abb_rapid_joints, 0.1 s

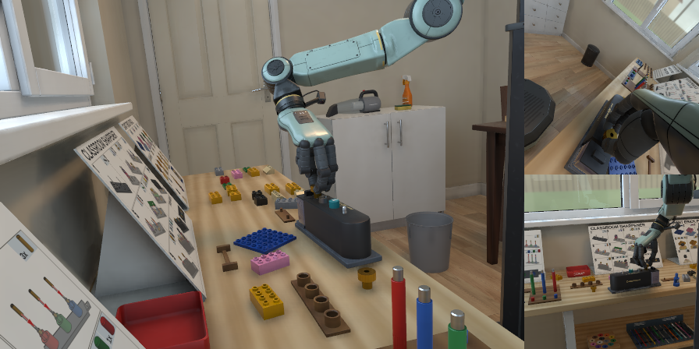R joints 36 19 61 33 -99 -118, 482 -169 112, 0 0 -100, 14 99 0, 15, tips 19 39 147, 31 71 149, 8 76 149, -13 52 68. Torso joints 810. Base. Camera 955 542 325, -42 -88 -21, -89 45 -9
MoveAbsJ [35.9,19.4,61.3,32.5,-98.7,-118.3], vmax, fine, tool0;
g_MoveTo 15.4;
Set_thumb [18.8,39.0,147.4];
Set_index [31.2,70.6,149.3];
Set_middle [7.7,76.5,149.5];
Set_ring [-13.3,51.8,67.5];
Set_torso [810.1];
Set_base [0.0,0.0,0.0];

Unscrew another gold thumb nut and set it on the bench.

MoveAbsJ [33.4,24.2,53.8,28.2,-102.4,-129.9], vmax, fine, tool0;
g_MoveTo 0.4;
Set_thumb [19.2,70.7,133.6];
Set_index [27.8,53.6,142.8];
Set_middle [7.0,59.1,142.2];
Set_ring [-13.3,51.9,67.6];
Set_base [0.1,0.0,0.0];
